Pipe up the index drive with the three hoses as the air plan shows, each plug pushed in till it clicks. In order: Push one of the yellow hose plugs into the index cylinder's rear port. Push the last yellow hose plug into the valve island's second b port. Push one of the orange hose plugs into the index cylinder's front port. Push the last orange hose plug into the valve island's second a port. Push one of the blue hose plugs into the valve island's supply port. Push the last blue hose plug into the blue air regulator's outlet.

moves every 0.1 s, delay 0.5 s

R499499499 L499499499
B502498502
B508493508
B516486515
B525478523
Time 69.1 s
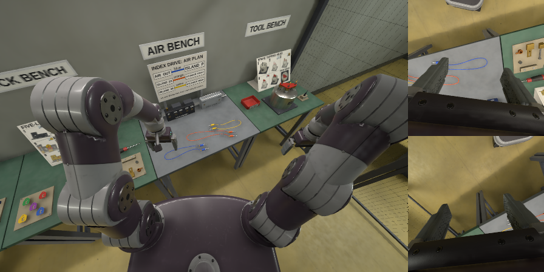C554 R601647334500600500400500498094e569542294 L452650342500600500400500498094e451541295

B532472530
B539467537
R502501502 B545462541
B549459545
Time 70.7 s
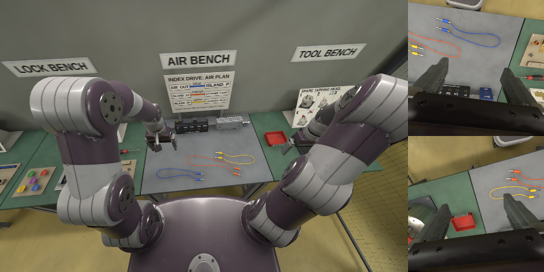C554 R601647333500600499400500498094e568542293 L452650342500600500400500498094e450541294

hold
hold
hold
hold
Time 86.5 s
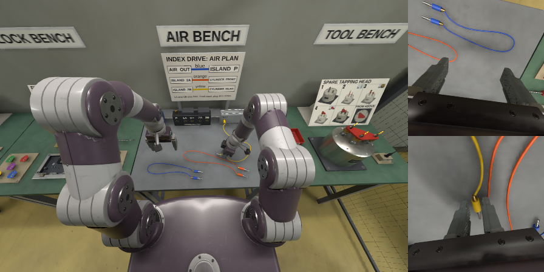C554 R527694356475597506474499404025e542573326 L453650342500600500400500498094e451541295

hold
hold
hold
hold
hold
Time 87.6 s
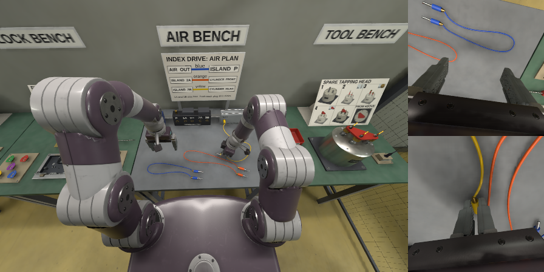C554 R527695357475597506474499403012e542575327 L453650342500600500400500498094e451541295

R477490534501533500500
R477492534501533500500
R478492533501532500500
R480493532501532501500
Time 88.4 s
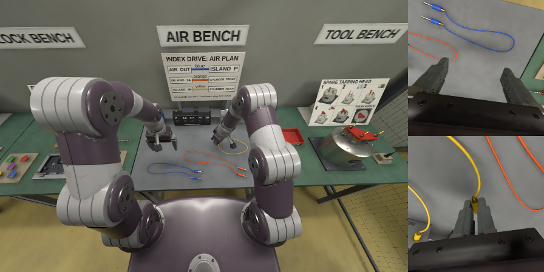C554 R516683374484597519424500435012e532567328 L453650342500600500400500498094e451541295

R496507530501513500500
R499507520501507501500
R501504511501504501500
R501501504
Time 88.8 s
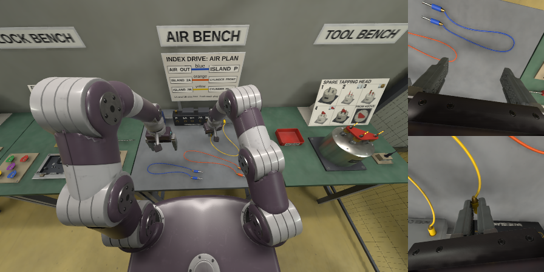C554 R507681390495597525402501480012e523574332 L453650342500600500400500498094e451541295

hold
hold
R500498503
R500498508
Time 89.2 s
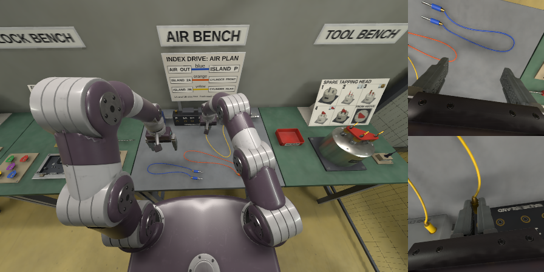C554 R505684401500597526400500497012e521583336 L453650342500600500400500498094e451541294

R500499510
R500500510
R500498513
R500499515
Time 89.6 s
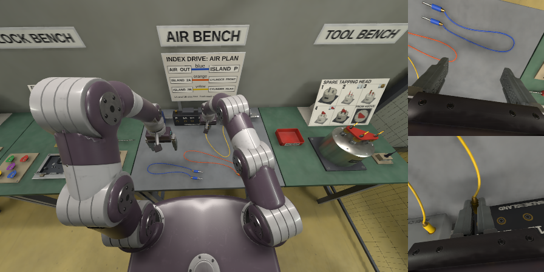C554 R505684402500596526400500498012e521583336 L453650342500600500400500498094e451541295

R500499516
R500499518
R500498519
R500499518
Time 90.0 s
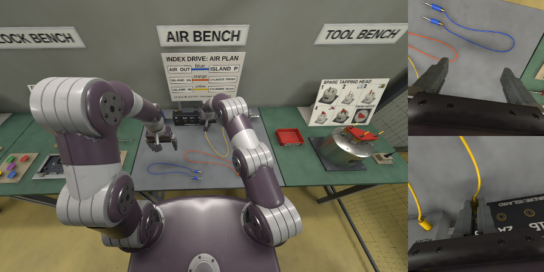C554 R505684406500597526400500498012e522588338 L453650342500600500400500498094e451541295

R500499513
hold
hold
hold
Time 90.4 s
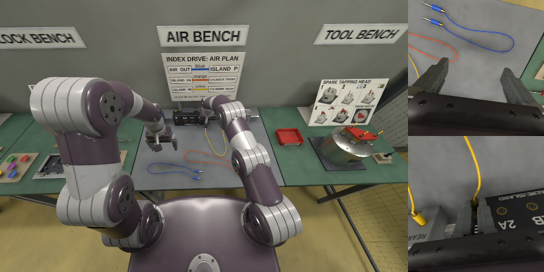C554 R505684412500597524400500498013e522594341 L453649342500600500400500498094e451541296

R500498505
R500498499
R500498497
hold
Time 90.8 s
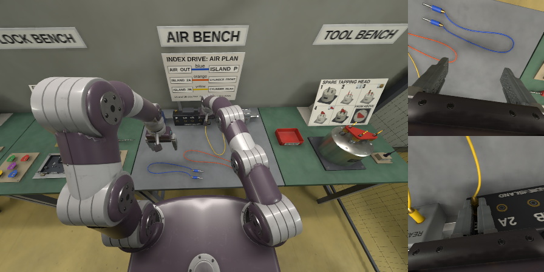C554 R505684414500597523400500498013e522598342 L453649343500600500400500498094e451541297

hold
hold
hold
hold
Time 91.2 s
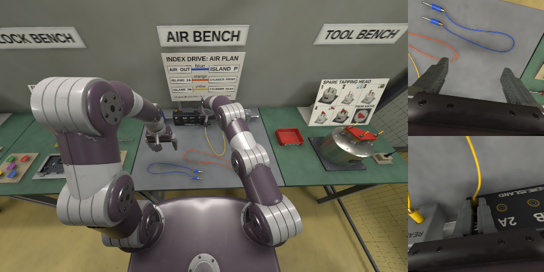C554 R505684412500597526400500498013e522593339 L453650342500600500400500498094e451541295

R500499498
hold
hold
hold
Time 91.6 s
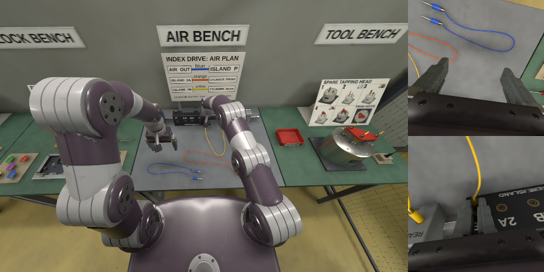C554 R505684412500597526400500498013e522593339 L453650342500600500400500498094e451541294

R500499498500500500520
hold
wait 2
R501499499
R501496498
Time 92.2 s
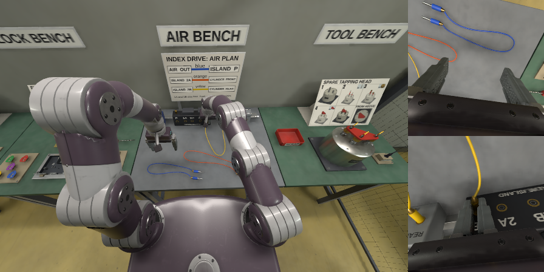C554 R505684412500597526400500498024e522593339 L453650342500600500400500498094e451541294

R501492495
R503486489500502500500
R506481482500506500500
R513484473500515500500
R521491464499524500500
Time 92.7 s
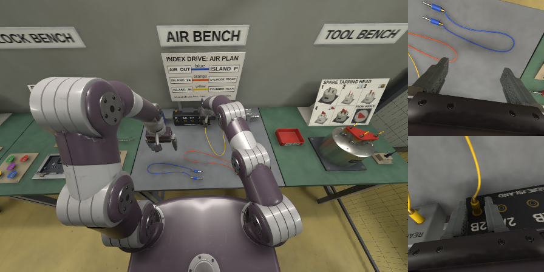C554 R505684412500597526400500498033e522593339 L453650342500600500400500498094e451541295

R526497459499531500500
R528500457499535500500
R529502456499536500500
R530502455499536500500
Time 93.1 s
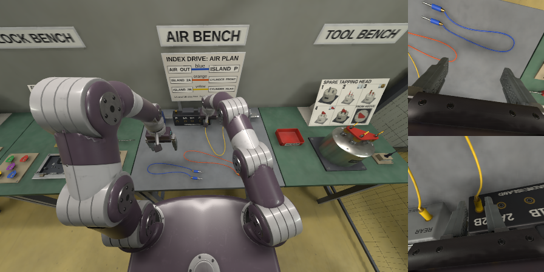C554 R507678407501596527400500505033e523581335 L453650342500600500400500498094e451541295

R530502455499536499500
R530502455499536499500
R529502455499536499500
R529502456499536500500
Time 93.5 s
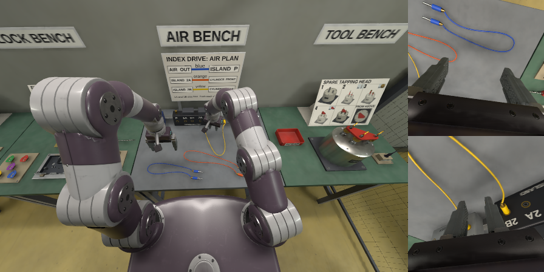C554 R515677392510597524409499542033e524572331 L453650342500600500400500498094e451541295

R529502455499536500500
R528502455499535499500
R526505455499534499500
R525508456500531499500
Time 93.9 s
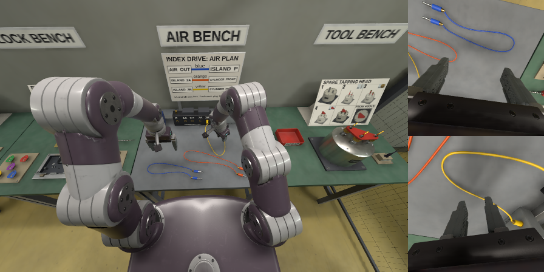C554 R527678374521597515442499582033e526565327 L453650342500600500400500498094e451541295

R523510461500524500500
R521511466499518500500
R515509475499513500500
R509506485500508500500
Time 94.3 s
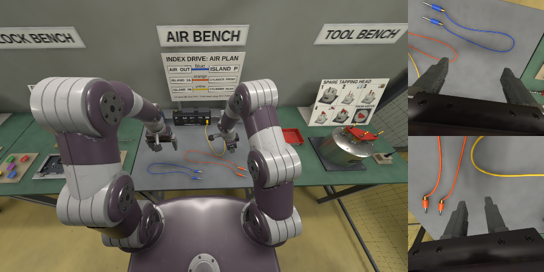C554 R539679356525597503490500599033e531561323 L453650342500600500400500498094e451541295

R504502493
hold
hold
hold
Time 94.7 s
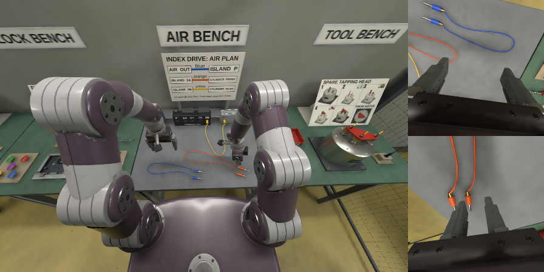C554 R548683340525597493526500596033e537561323 L453650342500600500400500498094e451541295

R500511498499501499497
R500522498
R500524499
R500519499
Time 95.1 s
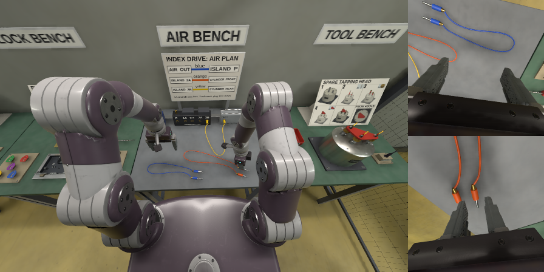C554 R551685336524597492533500594033e539562323 L453650342500600500400500498094e451541295

R500511499
R501504499
hold
hold
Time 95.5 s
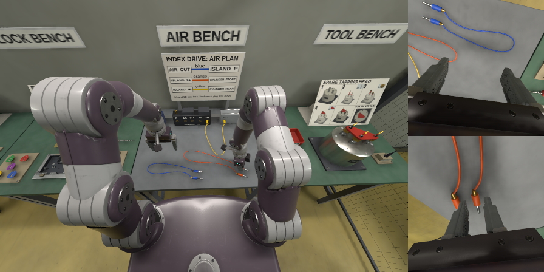C554 R551691335525596490534501594030e538566325 L453650342500600500400500498094e451541295

hold
R500499500500500500471
hold
hold
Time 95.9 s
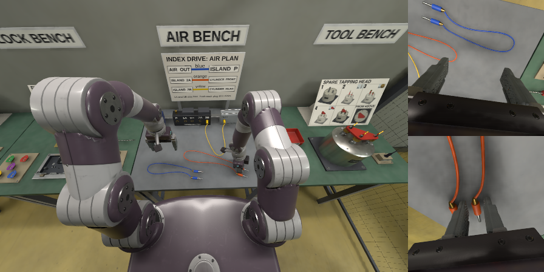C554 R551696335525596490534501594030e538572328 L453650342500600500400500498094e451541295

hold
hold
hold
R500496500501499500500e500498494 Le500500502
R500491501501497500500e500494491
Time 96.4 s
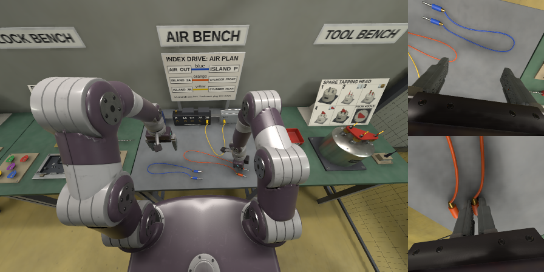C554 R551695335525596490534501594013e538572328 L453650342500600500400500498094e451541295

R502483505500493500500e502487490
R505478511500487499500
R509481521500479499500
R513486529500472500500
R514491536500467500500
R514494538500466500500
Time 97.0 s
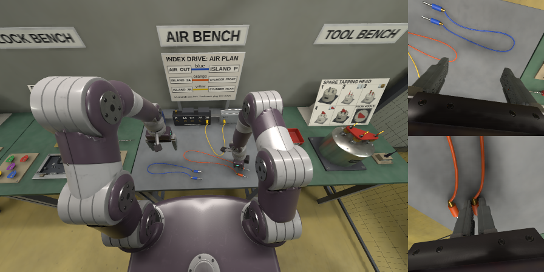C554 R551694336525597492532500595013e538570325 L453650342500600500400500498094e451541295

R514494539501465500500
R513494539501464500500
R513494538501464499500
R513494538501465499500
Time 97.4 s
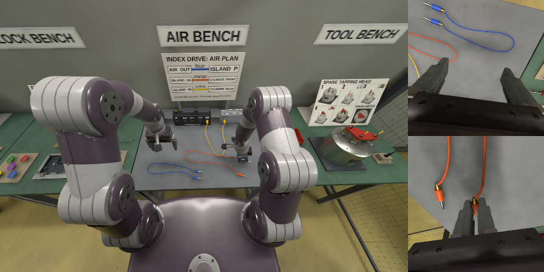C554 R555686345526596499504500600013e541565323 L453650342500600500400500498094e451541296

R512495536501466500500
R511495534500468500500
R510495532501470500500
R510495531501471500500
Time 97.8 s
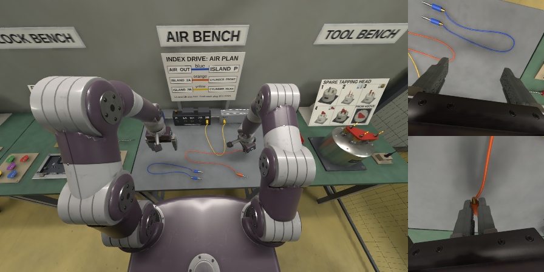C554 R561684361523597512454500589013e546565326 L452650342500600500400500498094e451541295

R510496531501471500500
R508498533500472500500
R506501534500475500500
R502505532501482500500
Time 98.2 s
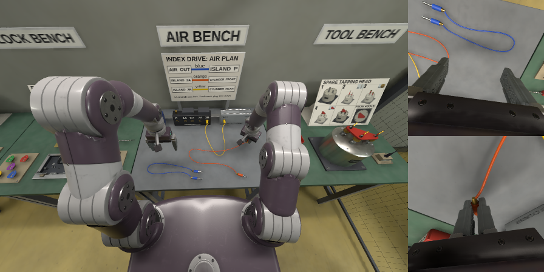C554 R566682378514597522414500552013e554567330 L452650342500600500400500498094e451541295

R500507527501488500500
R499506518501494499500
R500503510501497499500
hold
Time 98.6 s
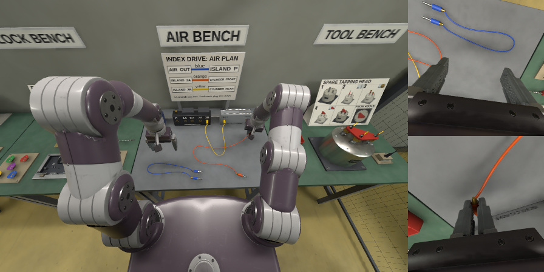C554 R570682392504597525401500514013e559574334 L452650342500600500400500498094e451541295

hold
R499500504
R498501510499500500500
R498501513
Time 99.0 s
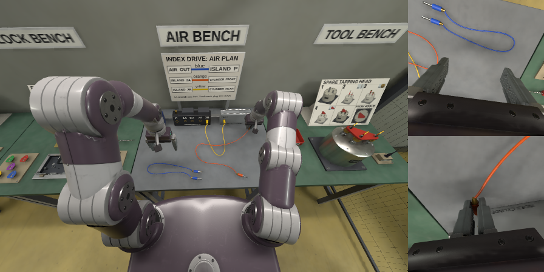C554 R571684401500597526400500499013e560581337 L452650342500600500400500498094e451541295

R499499512
R499498513
R499499517
R499501518
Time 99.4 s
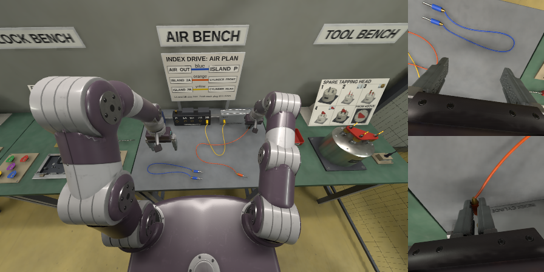C554 R571685404500597526400500498013e560584338 L452650342500600500400500498094e451541295

R499501518
R499501518
R500501516
R500501512502500500500
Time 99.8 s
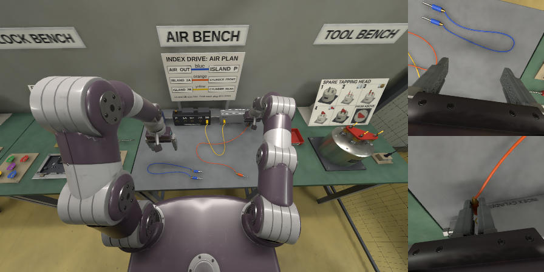C554 R571685409500597525400500498013e560587340 L452649342500600500400500498094e451541296

hold
hold
R500501505
R500501498
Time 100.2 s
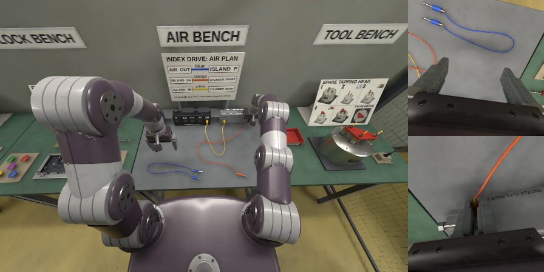C554 R571685415500597524400500498013e559595343 L452649343500600500400500498094e451541297

R500501496
hold
hold
hold
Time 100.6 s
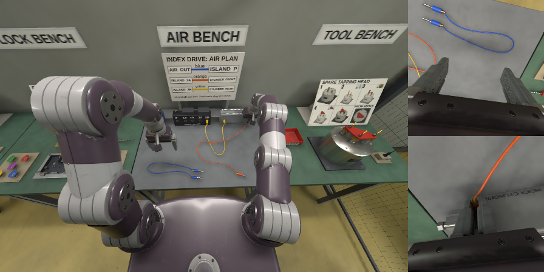C554 R571685416499597524400500498013e559596344 L453649343500600500400500498094e451541297

hold
hold
R499500497499500500519
hold
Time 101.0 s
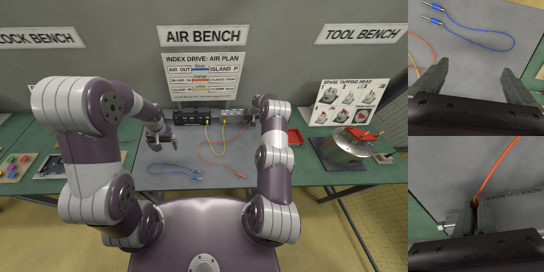C554 R571685413500597526400500498013e560592341 L452650342500600500400500498094e451541295

hold
hold
R500498499 L501500499
R500495498 L505502498501504500500
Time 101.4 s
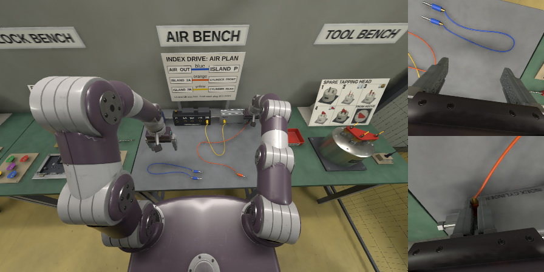C554 R571685414500596526400500498013e560592341 L452650342500600500400500498094e451541295

R500491495 L512504497502509500490
R501483488 L526509495503517500500
R503475480 L541515493504525499491
R505473468498500500500 L551518492506532498500
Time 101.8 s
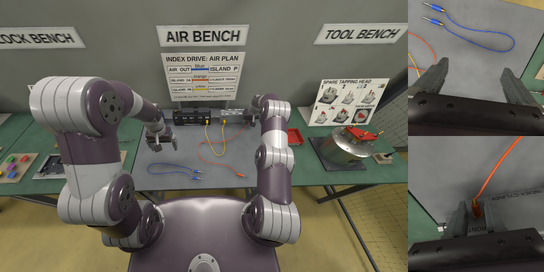C554 R571685413500597525400500498032e559592341 L453650342500600500400500498094e451541295

R508476457497500500500 L555519491507535497491
R510479448496500500500 L557521491506536496500
R512480444495500500500 L558521491505536495491
R512481442495500500500 L559521490505536494500
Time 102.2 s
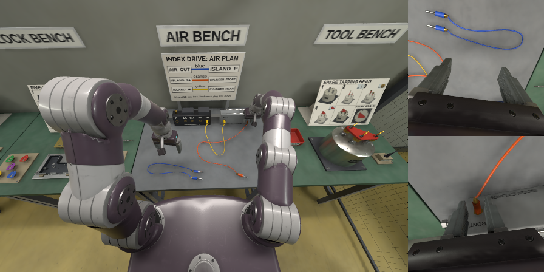C554 R571679409500597526400500498032e560583338 L463654340500600504402500521075e456542295

R511481442495500500500 L559520489504536493491
R511481442494500500500 L559519489504536493500
R511481443494500500500 L558518490503536492491
R511481443494500500500 L558518489502537492500
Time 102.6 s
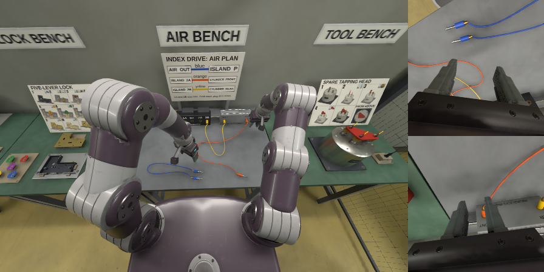C554 R575670389500598522400500498032e562565328 L487663337508599510426499567057e467546299

R512481442495500500500 L557518489501536492494
R512480442495500500500 L555518489500533492500
R512480443494500500500 L553518489500529493500
R510482447494500499500 L546516490500523495500
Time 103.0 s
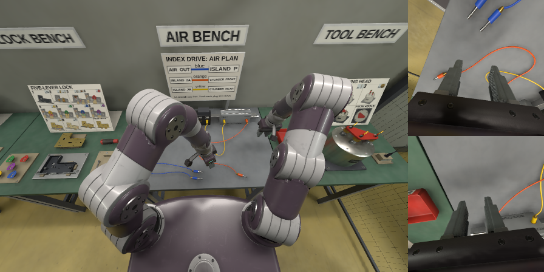C554 R579663368500599517400500498032e563555318 L508671333519598508463499593039e476553301

R509485453495500499500 L538514492500516497500
R506489466496500500500 L526509495500510498500
R503493479 L515505497500505499503
R500496490 L507501499500502499500
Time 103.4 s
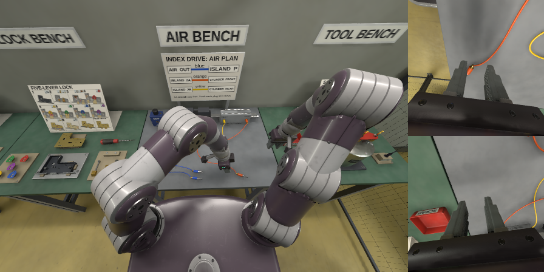C554 R584655345499599511400500498032e564544303 L532679329529596496512500599033e486565302

R499498496 L502500500500501499496
hold
hold
hold
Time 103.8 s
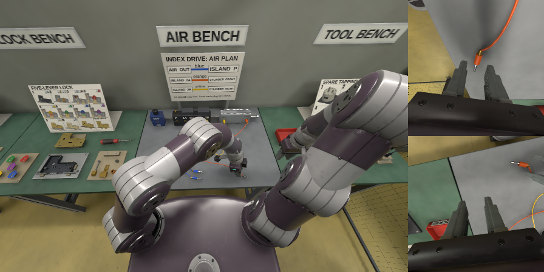C554 R588650328500600506400500498032e562537290 L546685326530595489533500594036e496576304

hold
hold
hold
L498498499
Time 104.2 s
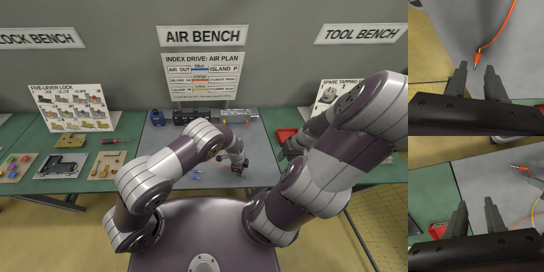C554 R588649327500600505400500498032e562537289 L547685326530595489534500594032e497577304

hold
R498499499
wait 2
L499510499
L500520500500501499500
L500523500
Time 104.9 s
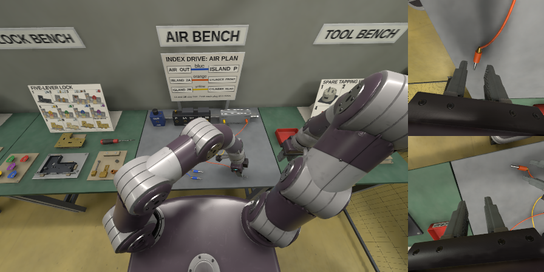C554 R588649327500600505400500498032e562537289 L547685326530595489534500594032e496576304

L499520500
L499512499
L499504499
hold
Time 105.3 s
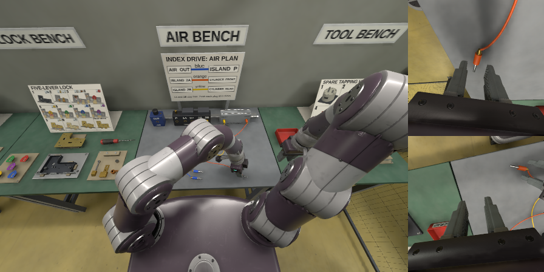C554 R587649327500600505400500498032e562537289 L547688326530595489534500594032e497577304

hold
L499499499500500500468
hold
hold
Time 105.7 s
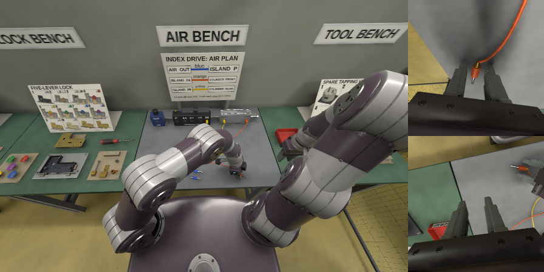C554 R587649327500600505400500498032e562537289 L547695326531594488535500594032e498584306

hold
hold
hold
L499495500500499500500
L498490502500497500500
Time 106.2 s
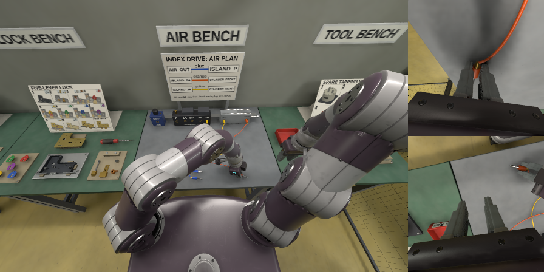C554 R587649327500600505400500498032e562537289 L547695326531594488535500594013e498584306

L494483506501492500500
L489478512501487500500
L481481523500479500500
L473487533499472500500
L467491540500467500500
L464493544501465500500
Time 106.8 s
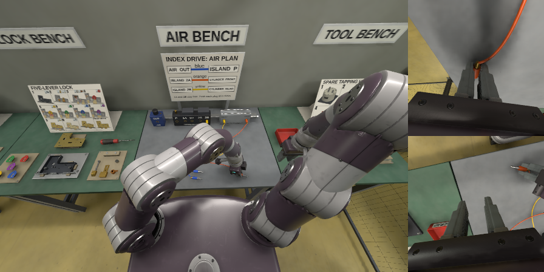C554 R587649327500600505400500498032e562537289 L547693327531595490532500595013e497581305

L463494544501465500500
L463495544500464501500
L463496543500464501500
L463497543500464501500
